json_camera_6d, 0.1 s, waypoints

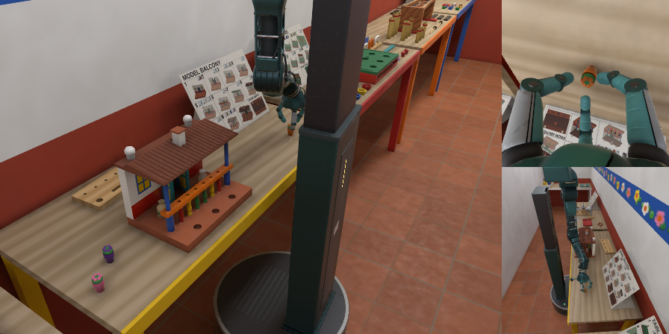R 163 -182 1652, -2 67 74, -85 38 -37, 43, tips 0 -30 152, 25 15 152, -26 15 152. Base. Camera 774, 0 -85 -53
{"arm": {"position": [0.163, -0.182, 1.652], "rotation": [0.530, 0.634, -0.564, -0.848, 0.382, -0.367], "gripper": 0.043, "thumb": [0.000, -0.030, 0.152], "index": [0.025, 0.015, 0.152], "middle": [-0.026, 0.015, 0.152]}, "base": [0.000, 0.000, 0.000]}

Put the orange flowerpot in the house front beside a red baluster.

{"arm": {"position": [0.164, -0.164, 1.663], "rotation": [0.537, 0.630, -0.561, -0.843, 0.387, -0.373], "gripper": 0.043, "thumb": [0.000, -0.030, 0.152], "index": [0.025, 0.014, 0.152], "middle": [-0.026, 0.015, 0.152]}, "base": [0.000, 0.000, 0.000]}
